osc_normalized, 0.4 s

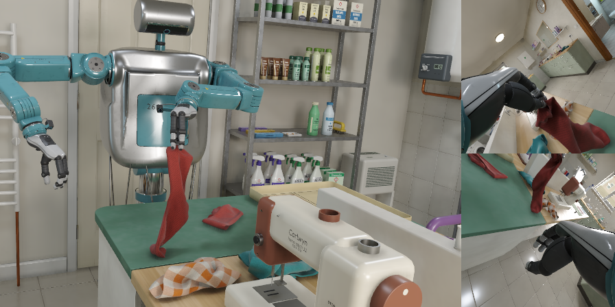R 407 -414 1001, 0 0 -100, 85 53 0, 35, tips 15 22 124, 21 72 126, 4 72 126. L 612 -122 1147, 45 -20 -87, -79 36 -49, 0, tips 14 -41 125, 22 -49 125, 2 -48 124. Base. Camera 1829 -558 1417, -88 43 -21, 43 90 7

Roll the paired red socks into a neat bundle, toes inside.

[0.000, 0.000, 0.000, 0.000, 0.000, 0.000, 0.26, 0.000, 0.000, 0.000, 0.000, 0.000, 0.000, 0.000, 0.000, 0.000, -0.236, 0.114, -0.244, 0.040, 0.102, 0.000, 1.00, 0.000, 0.000, 0.000, 0.000, 0.000, 0.000, 0.000, 0.000, 0.000, 0.000, 0.000, 0.000]
